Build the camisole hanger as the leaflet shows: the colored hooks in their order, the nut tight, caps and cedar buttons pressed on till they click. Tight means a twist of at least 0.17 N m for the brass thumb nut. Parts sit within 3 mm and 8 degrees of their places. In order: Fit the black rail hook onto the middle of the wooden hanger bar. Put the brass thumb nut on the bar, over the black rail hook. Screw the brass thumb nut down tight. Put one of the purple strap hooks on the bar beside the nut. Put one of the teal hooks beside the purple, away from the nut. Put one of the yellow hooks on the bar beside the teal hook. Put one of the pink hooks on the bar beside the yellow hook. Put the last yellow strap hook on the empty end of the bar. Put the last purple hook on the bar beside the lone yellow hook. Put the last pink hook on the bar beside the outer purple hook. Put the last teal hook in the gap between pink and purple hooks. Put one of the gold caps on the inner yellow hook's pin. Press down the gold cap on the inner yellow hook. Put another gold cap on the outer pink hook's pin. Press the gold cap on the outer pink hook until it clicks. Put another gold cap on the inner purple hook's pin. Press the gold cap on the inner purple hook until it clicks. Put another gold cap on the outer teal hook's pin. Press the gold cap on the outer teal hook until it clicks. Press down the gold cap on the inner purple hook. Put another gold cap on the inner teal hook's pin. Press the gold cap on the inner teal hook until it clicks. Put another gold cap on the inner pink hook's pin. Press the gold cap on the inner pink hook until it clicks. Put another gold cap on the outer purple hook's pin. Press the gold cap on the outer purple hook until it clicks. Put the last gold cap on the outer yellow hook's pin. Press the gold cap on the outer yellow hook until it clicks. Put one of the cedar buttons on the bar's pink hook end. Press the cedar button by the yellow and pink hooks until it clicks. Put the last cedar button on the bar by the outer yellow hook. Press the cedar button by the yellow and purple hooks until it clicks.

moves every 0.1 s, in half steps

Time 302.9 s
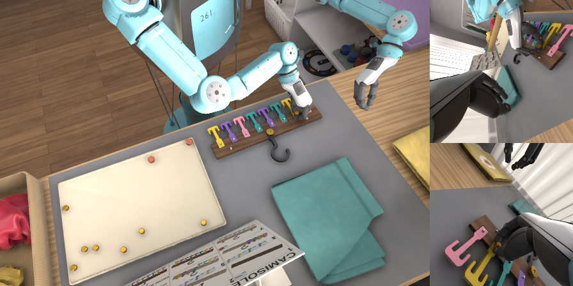C560 R561714401501600499554499416006t514536624i524557625m506558625e489659378 L604684386517586453586510550010t515466624i521441625m504441625e578646475

R498506501
R498502501t502513496i499494498m500493497e501494498
Rt501504499i500498499m500497499
R500500500t500499500i500501500m500501500
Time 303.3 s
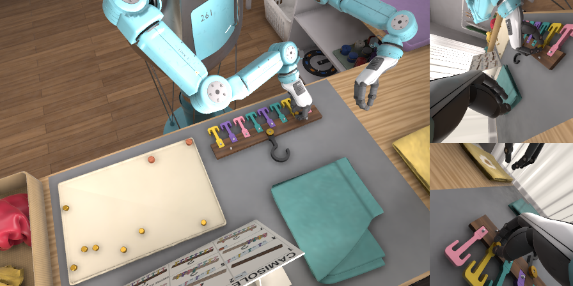C560 R561714401500600499554499416007t514536624i524557625m506558625e489658378 L605684386517586453586510550010t515466624i521441625m504441625e578646475

hold
Rt500499500i499502500m500502500
Rt500498500i500502500m500502500
Ri500502500m500502500
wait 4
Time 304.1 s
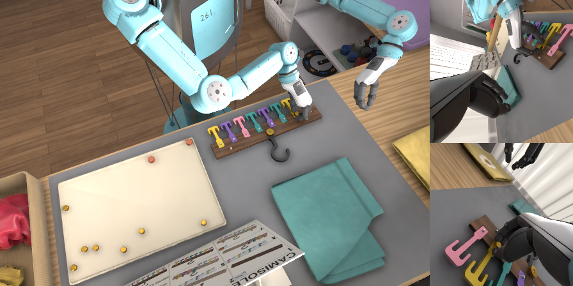C560 R561714401500600499554499416014t514533624i524561625m506562625e489658378 L604684386517586453586510550010t515466624i521441625m504441625e578646475

R498492501t500499500
R498486499t500499499
R499482498t500499500
R499484498
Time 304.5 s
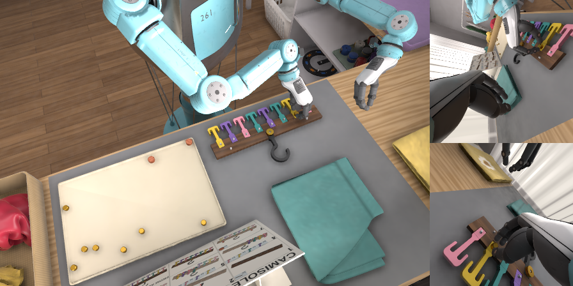C560 R560711401500600499554499416015t514532624i524561625m506562625e489657377 L604684386517586453586510550010t515466624i521441625m504441625e578646475

Ri500501500
Rt501500500
hold
Rt501505500i500496500m501495500
Rt500504500
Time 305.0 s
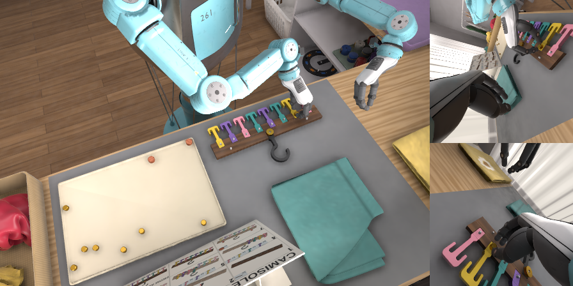C560 R560710400500600499554499416014t515532624i524561625m506561625e489657376 L604684386517586453586510550010t515466624i521441625m504441625e578646475

Rt500504500m500495500
Rt500504500i500496500m500495500
Ri500496500m500495500
Rt500504500i500496500m500495500
